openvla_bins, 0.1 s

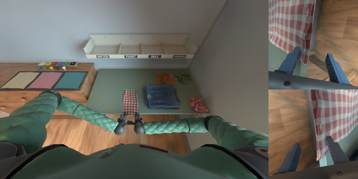R 20 266 896, -10 -17 98, -9 -98 -18, 55. L -93 267 895, 10 -18 98, -9 98 19, 55. Base. Head 0 52. Camera 1621, 0 -61 -79

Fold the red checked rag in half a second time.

128 128 128 128 128 128 127 128 128 128 128 128 128 127 128 128 128 128 128
